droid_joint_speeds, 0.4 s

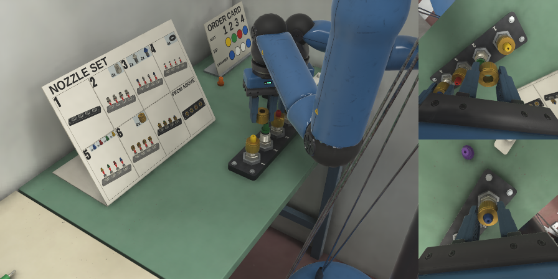R joints -18 -15 113 0 -98 -117, 328 -138 69, 0 -1 -100, -71 -70 1, 33. L joints -39 -3 111 0 -108 -8, 334 8 120, 0 0 -100, 73 68 0, 33. Torso joints 831. Base. Camera -109 891 812, 44 -65 -62, -82 -57 1

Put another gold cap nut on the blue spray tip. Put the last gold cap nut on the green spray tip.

[0.00, 0.00, 0.00, 0.00, 0.00, 0.00, 0.75, -0.12, 0.03, -0.04, 0.00, 0.02, 0.19, 0.74, 0.000, 0.000, 0.000, 0.000]
